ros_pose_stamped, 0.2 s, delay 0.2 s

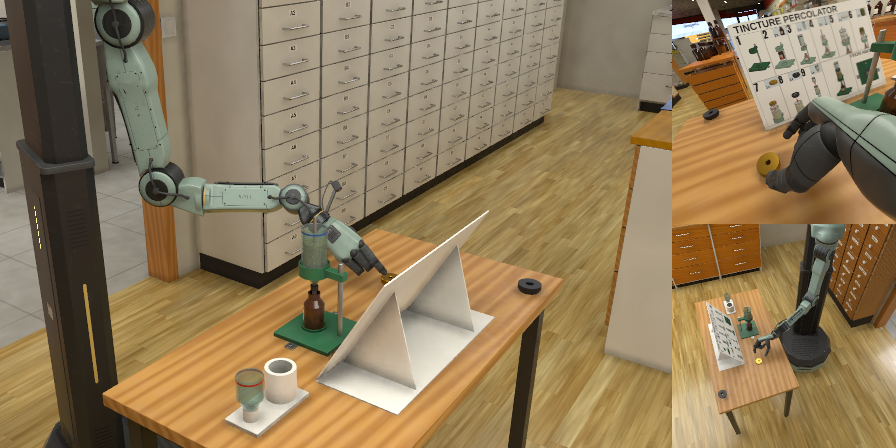R 535 -408 62, 69 -19 -70, -26 -96 0, 42, tips 19 14 149, 20 98 150, 8 52 89, -13 48 79. Base. Camera -514 -1782 884, 52 77 -38, 83 -55 2
pose: {position: {x: 0.5353, y: -0.4081, z: 0.0618}, orientation: {x: 0.913, y: -0.123, z: 0.385, w: 0.052}}
gripper: {position: 0.0418}
thumb: {thumb_x: 0.0193, thumb_y: 0.0143, thumb_z: 0.1486}
index: {index_x: 0.0195, index_y: 0.0982, index_z: 0.1499}
middle: {middle_x: 0.0083, middle_y: 0.0523, middle_z: 0.0889}
ring: {ring_x: -0.0134, ring_y: 0.0484, ring_z: 0.0793}
base: {forward: 0.0000, left: 0.0000, turn_left: 0.000}

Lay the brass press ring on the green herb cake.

pose: {position: {x: 0.5400, y: -0.4081, z: 0.0566}, orientation: {x: 0.914, y: -0.122, z: 0.384, w: 0.051}}
gripper: {position: 0.0422}
thumb: {thumb_x: 0.0193, thumb_y: 0.0144, thumb_z: 0.1486}
index: {index_x: 0.0195, index_y: 0.0985, index_z: 0.1499}
middle: {middle_x: 0.0083, middle_y: 0.0522, middle_z: 0.0884}
ring: {ring_x: -0.0134, ring_y: 0.0483, ring_z: 0.0793}
